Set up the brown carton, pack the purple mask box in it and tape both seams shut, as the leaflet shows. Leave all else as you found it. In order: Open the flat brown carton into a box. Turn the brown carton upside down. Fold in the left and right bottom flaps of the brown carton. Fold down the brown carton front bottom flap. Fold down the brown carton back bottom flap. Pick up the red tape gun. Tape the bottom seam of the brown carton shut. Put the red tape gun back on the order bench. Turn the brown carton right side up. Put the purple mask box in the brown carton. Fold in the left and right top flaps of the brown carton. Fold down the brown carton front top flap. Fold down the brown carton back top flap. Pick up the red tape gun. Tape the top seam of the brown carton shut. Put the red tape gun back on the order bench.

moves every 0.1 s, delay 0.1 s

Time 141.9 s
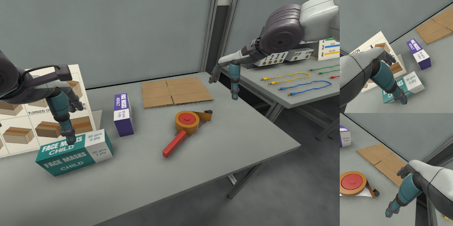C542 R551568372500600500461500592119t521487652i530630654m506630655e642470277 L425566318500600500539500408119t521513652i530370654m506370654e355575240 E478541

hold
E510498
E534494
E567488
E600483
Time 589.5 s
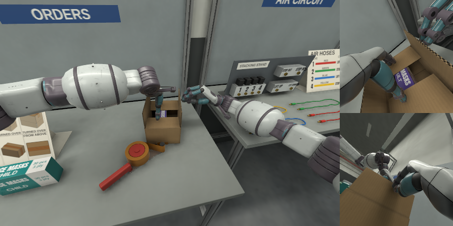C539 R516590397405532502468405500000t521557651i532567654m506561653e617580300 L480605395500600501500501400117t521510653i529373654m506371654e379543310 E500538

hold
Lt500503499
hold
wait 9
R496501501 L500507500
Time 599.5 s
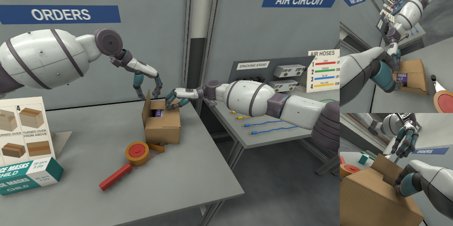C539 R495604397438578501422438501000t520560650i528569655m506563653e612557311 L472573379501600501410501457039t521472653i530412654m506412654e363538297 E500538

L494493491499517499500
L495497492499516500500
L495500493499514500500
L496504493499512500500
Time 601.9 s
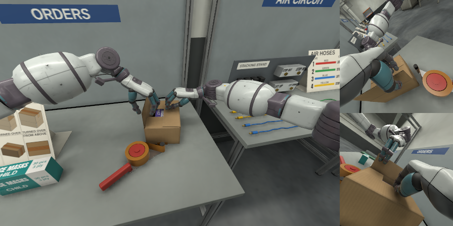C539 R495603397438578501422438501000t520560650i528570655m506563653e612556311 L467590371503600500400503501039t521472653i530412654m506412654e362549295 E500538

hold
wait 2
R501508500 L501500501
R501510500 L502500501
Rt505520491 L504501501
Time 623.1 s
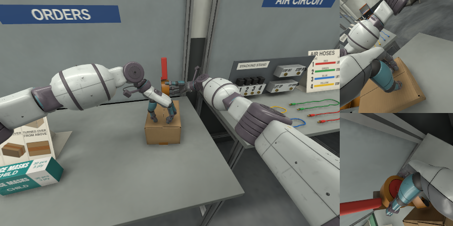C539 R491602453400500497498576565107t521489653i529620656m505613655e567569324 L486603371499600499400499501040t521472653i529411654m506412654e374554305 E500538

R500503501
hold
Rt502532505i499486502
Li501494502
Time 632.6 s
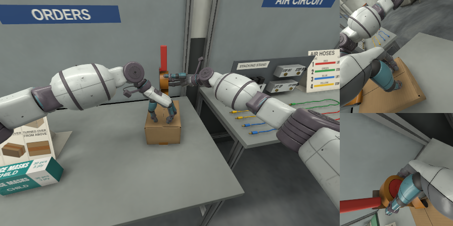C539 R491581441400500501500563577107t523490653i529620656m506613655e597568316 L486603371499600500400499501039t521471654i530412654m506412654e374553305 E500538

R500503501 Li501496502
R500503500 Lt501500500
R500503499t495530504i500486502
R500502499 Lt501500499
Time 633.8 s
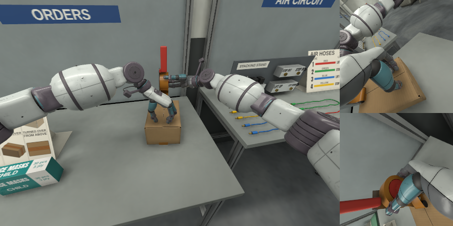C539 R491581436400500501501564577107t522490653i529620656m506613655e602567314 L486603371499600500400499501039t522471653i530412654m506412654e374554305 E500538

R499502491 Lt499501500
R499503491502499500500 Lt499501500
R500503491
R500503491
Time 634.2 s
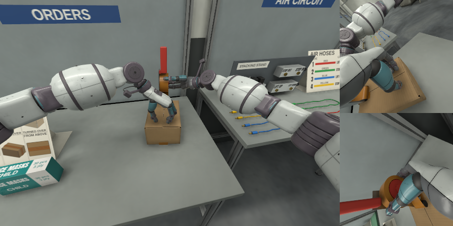C539 R491581431400500500500563577107t522489653i530620656m506613655e605567312 L486603371499600500400499501039t522471653i530412654m506412654e374554305 E500538

R500503491502500500500 Lt499502501i500495502
R500503490
R500503490 Lm500500501
R500503491 Lm500501500
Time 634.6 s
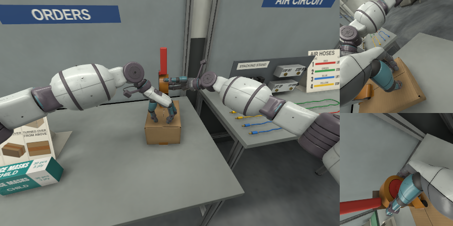C539 R491581426400500501501563578107t521489653i530620656m506613655e609567310 L486603371499600500400499501039t521472653i530412655m506411654e374554305 E500538

R500503491
R500503491 Lt499502500i501494501
R500502491 Lt499503500
R500502491502500501500
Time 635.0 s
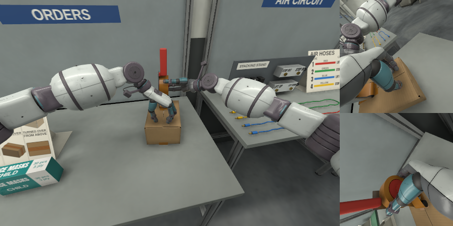C539 R491581422400500501501563578107t521489653i530620656m506613655e613566308 L486603371500600500400500501039t521472653i530413655m506412654e374554305 E500538

R500503491
R500503490 Li500494501
R499503490
R499503491
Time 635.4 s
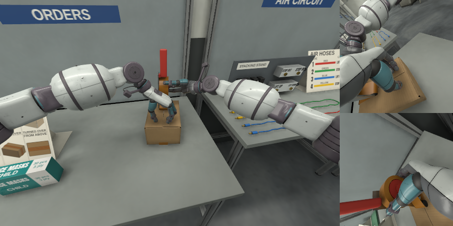C539 R491581417400499501500562578107t521489653i530620656m506613655e616566306 L486603371500600500400500501039t521472653i530413655m506412654e374554305 E500538

R500502491 Li500493501
R500502491502499500500
R500502490
R500503491
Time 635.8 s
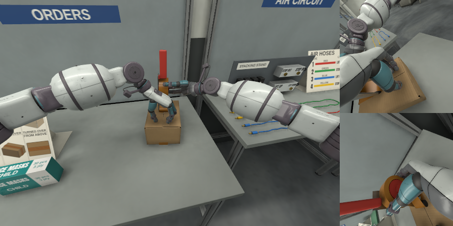C539 R491581414400499501500562578107t521489653i530620656m506613655e619565304 L486603371499600500400499501039t521472653i530412655m506412654e374554305 E500538

R500503491 Li501493501
R500502491
R500502491502500500500
R500502493t497531504i499487501
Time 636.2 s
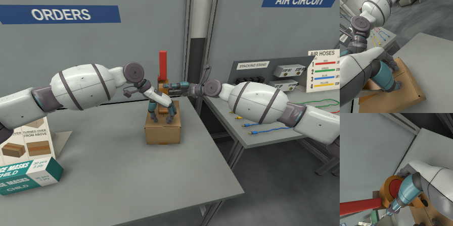C539 R491581409400499500500562578107t521489653i530620656m506613655e622564302 L486603371499600500400499501039t521472653i530412654m506412654e374554305 E500538

R500503495 Lm500499500
R500503497
R500503498 Lt499503500
hold
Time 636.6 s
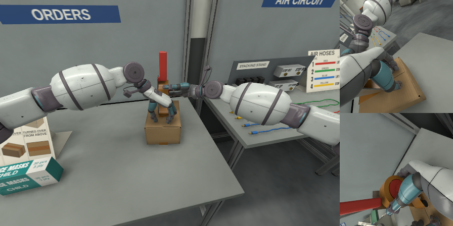C539 R491581406400500501500561579106t521490653i529620656m506613655e624563301 L486603371499600500400499501039t521472653i530412654m506412654e374554305 E500538

hold
R499502501
hold
Li500494502
L499510501t500504500i500493502
L499507501
L499502500t500501500i500492501
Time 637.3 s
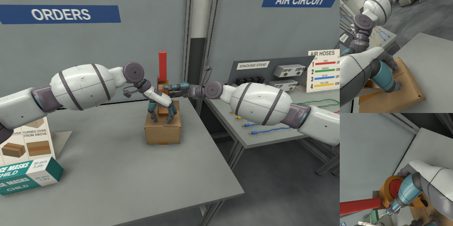C539 R491580406400500500500561579106t521490653i529620656m506613655e624563301 L486603371500600500400500501042t521474653i530412655m506412654e374554305 E500538

L499494500t500498500
L496487500t500497500e497489499
L489480500i500502499
L481482499i500506499
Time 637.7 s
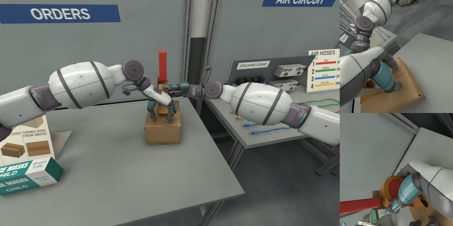C539 R491581406400500500500562579106t522489653i529620656m506613655e624563300 L485601371499600500400499501046t521475653i530405656m506412654e373551304 E500538

L474488499i500506499
L468493502
L466496505e483496487
L467498508
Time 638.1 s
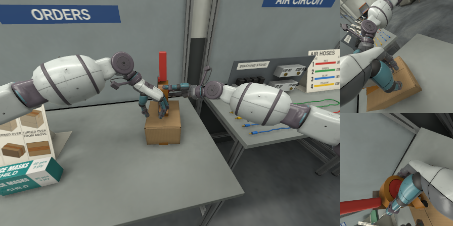C539 R491581406400500500500562579106t522489653i529620656m506613655e624563301 L475594371498600500400498501042t521473653i530410655m506412654e367550300 E500538

L469499512
L473499516
L476500519
L480500519
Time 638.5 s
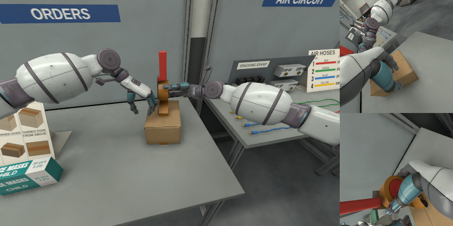C539 R491580406400500500500562579106t522490653i529620656m506613655e624563300 L462593375498600500400498501041t521473653i530411655m506412654e363549296 E500538

L485500517e503496503
L489499513
L493499509
L496501505
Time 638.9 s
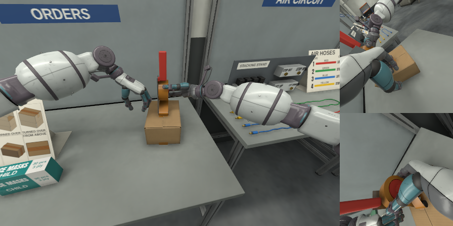C539 R491581406400500500500562579106t522489653i529620656m506613655e624563300 L455593382498600500400498501041t521473653i530411655m506412654e364548297 E500538

hold
hold
hold
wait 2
R500501499
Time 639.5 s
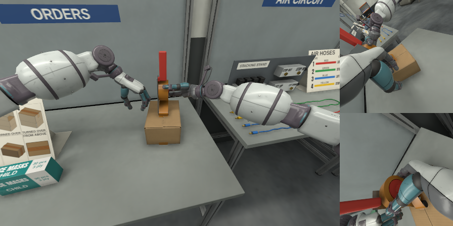C539 R491581406400500500500562579106t522489653i529620656m506613655e624563300 L454592383498600500400498501041t521473653i530411655m506412654e364548298 E500538

R500501498
R500500497502500500500
R500500495503500500500
R500500493504500500500t495531504
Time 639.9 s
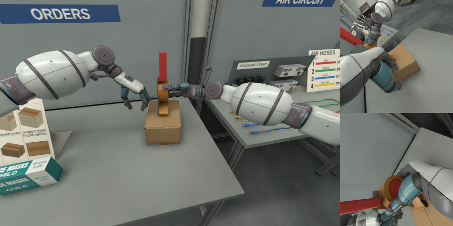C539 R491580405400500500500561579106t522490653i529620656m506613655e624562300 L454593383498600500400498501041t521473653i530411655m506412654e364548297 E500538

R500500492504500500500
R500500490504500500500
R500500489504500500500
R500500488504500500500
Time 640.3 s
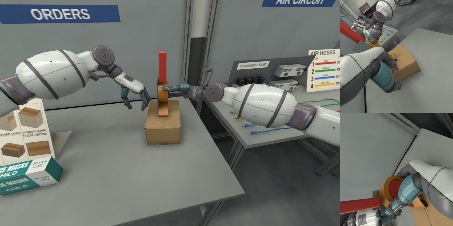C539 R491580401400500501501558581107t522489653i529620656m506613655e627561299 L454593383498600500400498501041t521473653i530411655m506412654e364548298 E500538

R500500488505500500500
R500500488505500500500
R500500488504500500500
R499500488504500500500
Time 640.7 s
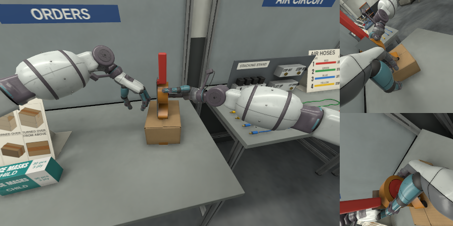C539 R491579397400500501501555583107t522489653i529620656m506613655e629560297 L454593383498600500400498501041t521473653i530411655m506412654e364548298 E500538

R499500488505500500500
R500500488505499500500
R501501488505499500500
R500501488505500500500t494531504i500488501m501492499
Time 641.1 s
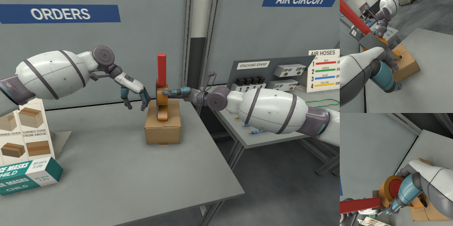C539 R491578391400500501501551586107t522489653i529620656m506613655e632560294 L454593383498600500400498501041t521473653i530411655m506412654e364548298 E500538

R500500488504500500500
R499500488504500501500
R500500489505500501500
R500501488505500500500
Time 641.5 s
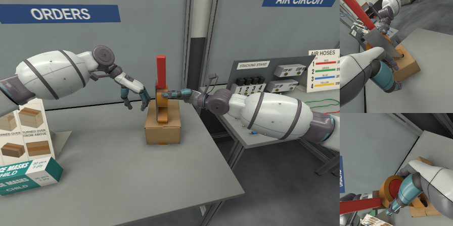C539 R491578387400500501501548588107t521489653i530620656m506613655e634563291 L454592383498600500400498501041t521473653i530411655m506412654e364548298 E500538

R501501489504500500500
R500501488504500500500
R500500489505500500500
R500501490
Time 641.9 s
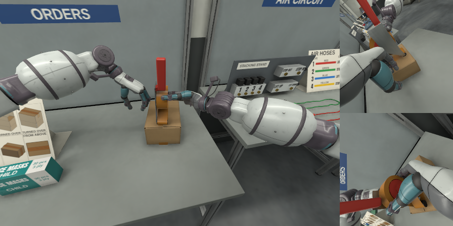C539 R491577381400500501501543590107t521489653i530620656m506613655e636568288 L454592383498600500400498501041t521473653i530411655m506412654e364548298 E500538

R500501491503500500500
R500501494503500500500
R500501496
hold
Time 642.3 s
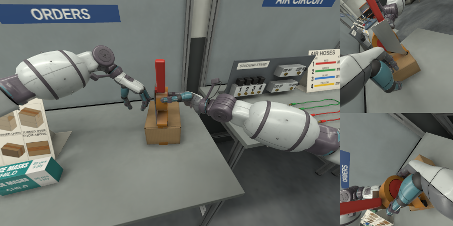C539 R491576378400500501501540591107t521489653i530620656m506613655e637571285 L454592383498600500400498501041t521473653i530411655m506412654e364548298 E500538

R500502500
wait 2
R500502499502500500500 L501500502
R500501497504500500500t497531504 L502500505
R500499494506500500500 L503500510
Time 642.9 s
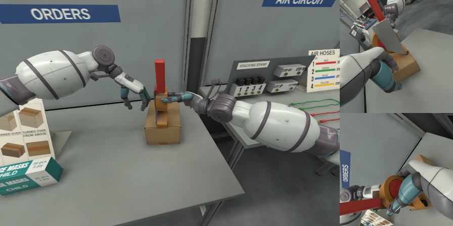C539 R491576377400500501501540592107t520489653i530620656m506613655e637572285 L454593383498600500400498501041t521473653i530411655m506412654e365548298 E500538

R500498491507499500500 L503499514
R500497488509499500500 L505499517
R500497485511500500500 L507498520
R500497482513500501500t500531504 L510499522e520496515
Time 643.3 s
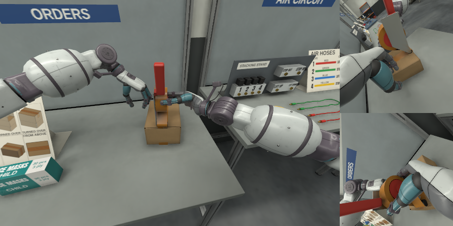C539 R491575374400500500500533595106t519490653i530620656m506613655e637576282 L455592388498600500400498501041t521473653i530411655m506412654e369548301 E500538

R500497481513499501500 L512498523
R500499482512499500500 L515499521
R500501483512500500500 L518501518
R500502483512500501500t502530505m500490500 L521500516
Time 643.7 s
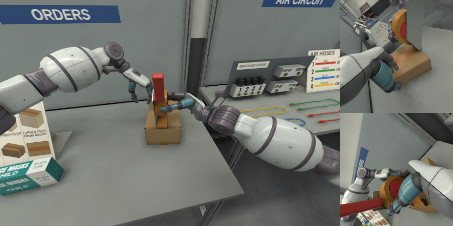C539 R490574366400500500500514599106t519490653i530620656m507614655e637586276 L460592398498600500400498501041t521473653i530411655m506412654e378548308 E500538

R500504483511499501500 L524501514
R500505483511499501500 L526502512e521497512
R500505484511499501500 L527503509
R500504484512499501500t503532505m501491499 L528503507
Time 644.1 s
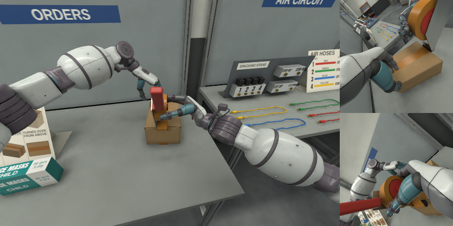C539 R491575360400500499499499600108t520488652i530620656m506613656e637596268 L468592404498600500400498501041t521473653i530411655m506412654e388547314 E500538

R500504485513500500500 L528504504
R499506485512500500500 L525508502
R499507486511499501500 L521510501
R499507488511499501500 L515511501e509503503
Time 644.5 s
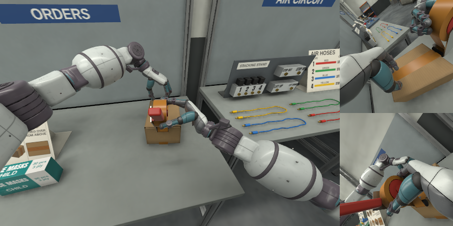C539 R491577352400501499499479598107t520489653i530620656m506613655e635605261 L481594406498600500400498501041t521473653i530411655m506412654e396548318 E500538

R500508489511499501500 L510512500
R500507490509499501500t504531505i498488502 L506511500
R500507492507499501500 L504511500
R500503495505499501500 L503507500
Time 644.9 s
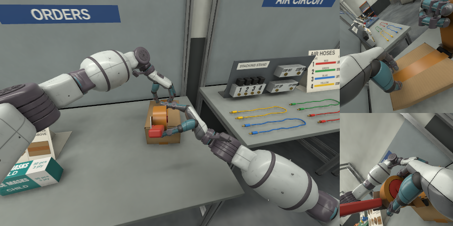C539 R491581348400500498498466594107t519489653i530620656m506614655e632612255 L486599407498600500400498501041t521473653i530411655m506412654e399550319 E500538

R500502496503500500500 L502505500
R500500498502500500500 L501505500
R500500499 L500506499
Rt505532505i499489501 L500506499
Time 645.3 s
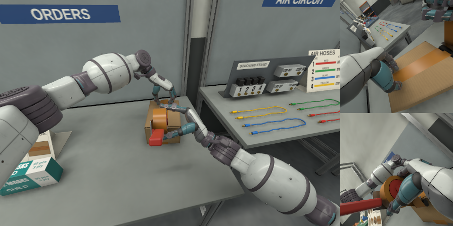C539 R491582346400500497497459591107t520489653i529619657m506613655e631614253 L487602407498600500400498501041t521473653i530411655m506412654e400552319 E500538

L500507500
L499509500
L499510500
L499511500
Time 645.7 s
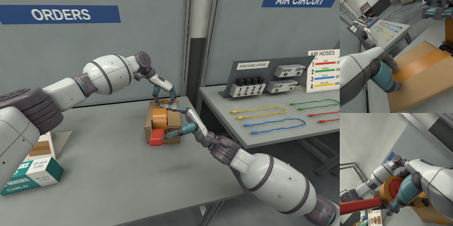C539 R491582346400500497497459591107t521489653i529620656m506613655e631614254 L487603407499600500400499501041t521473653i530412654m506412654e400553319 E500538

hold
L499512500i500499501m500499500
hold
R500500501
Li500498501
hold
Lt501499500
Li500497501
Re503496502
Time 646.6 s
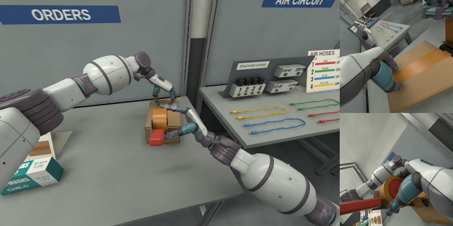C539 R491582346400500497497459591107t521489653i529620656m506613655e631614254 L487603407500600500400500501041t521473653i530412654m506411654e400553320 E500538

hold
Re504494504 Lt501499501
Li500497501
Re504493504
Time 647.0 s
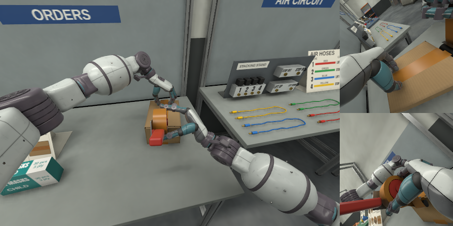C539 R491582346400500497497459591107t521489653i529620656m506613655e633612255 L487603407500600500400500501041t521473653i530412654m506411654e400553320 E500538

Li501497501
Re505492504 Lt501500500
Re505491505 Li501496501
Re506490506 L499512500
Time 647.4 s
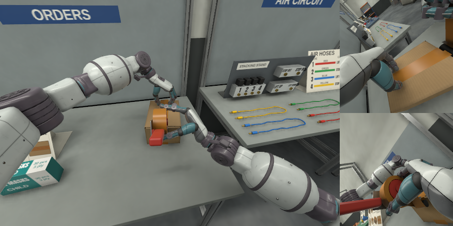C539 R491582346400500497497459591107t521489653i529620656m506613655e634610256 L487603407499600500400499501041t521472654i530412655m506411654e400553320 E500538

Re506489506 Li500496501e499500500
Re506487507 L499512500
Re507484508 Lt501501499
Re508482510 Li500496501
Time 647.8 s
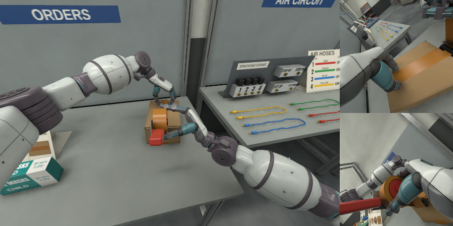C539 R491582346400500497497459591107t521489653i529620656m506613655e636605259 L487603407499600500400499501041t521472654i530412655m506411654e400552320 E500538

Re508479512
Re509476514 Lt499500500
Re509473515
Re508471516 Li500495501
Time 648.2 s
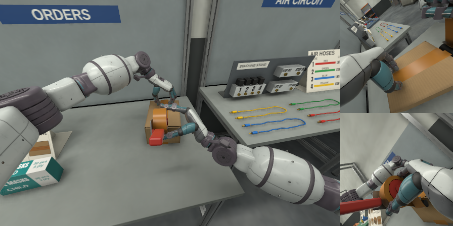C539 R491582346400500497498459591107t521489653i529620656m506613655e640596263 L487603407500600500400500501041t522473653i530412655m506411654e400552319 E500538

Re507470516
Re505470517
Re504469517
Rt502532505e503470516 Lt499500501
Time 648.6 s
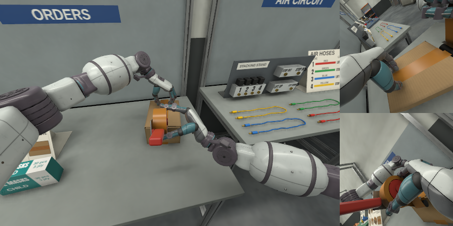C539 R491582346400500497498459591107t521489653i529620656m506613655e643584270 L487603407500600500400500501041t522473653i530412655m506411654e400552320 E500538

hold
hold
Lt499501500i501495501
hold
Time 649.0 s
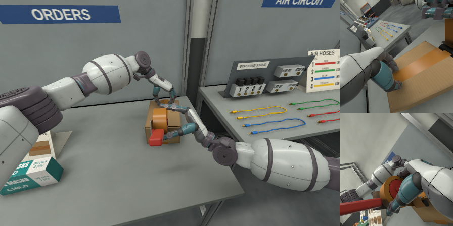C539 R491582346400500497498459591107t520489653i529620656m506613655e643577274 L487603407499600500400499501041t522472654i530411655m506411654e400552320 E500538

hold
R500500502 Lt499501500
R500500504 Lt499502500
R500500506
R500501506 Lt498502500
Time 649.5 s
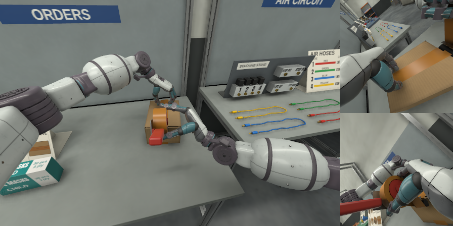C539 R491582346400500497497459591107t520489653i529620656m506613655e643577274 L487603407499600500400499501041t522472653i530411655m506411654e400552320 E500538

R500501505
R500500504
Li500495501
R500500503
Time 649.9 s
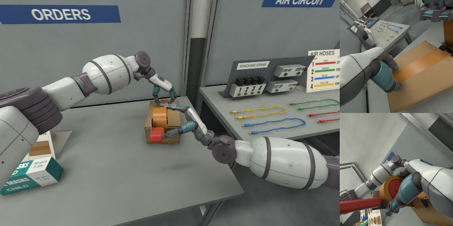C539 R491582347400500497497459591107t522489653i529620656m506613655e643577275 L487603407500600500400500501041t521473653i530411655m506411654e400552320 E500538

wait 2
R500501503
hold
R500500503 Lt499502500
R501500503t499532505m501492500
R501501503
R500502503 Li501494501
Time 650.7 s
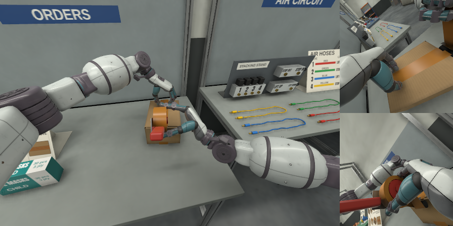C539 R491582348400500497497460592107t523488653i529620656m506613655e643577275 L487603407500600500400500501041t521473653i530411655m506411654e400552320 E500538

R500503503
R500504503
R500505503t498533505i500490502
R500506503
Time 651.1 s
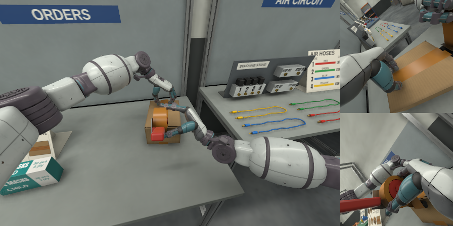C539 R491583348400500497497460592108t523488653i528620656m505613655e643577275 L487603407500600500400500501042t521473653i530411654m506411654e400552320 E500538

R501507503
R501507503t496532504i500490501
R500506503
R500506503
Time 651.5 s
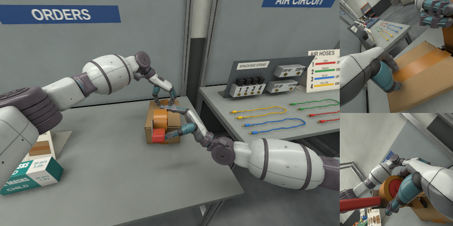C539 R491585348400500497497460592107t523489653i528620656m505613656e642578275 L487603407500600500400500501042t521473653i530411654m506411654e400552320 E500538

R500506503
R501506504
R501506504t495532504i501489501 Lt500501500
R500506503
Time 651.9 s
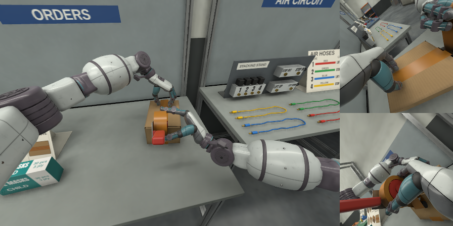C539 R491587348400500497497460592106t523490653i528620656m505613656e642579275 L487603407500600500400500501042t521473653i530411654m506411654e400552320 E500538

R500506503
R501506504 Li500494502
R501506504
R500506503 Lt500501501
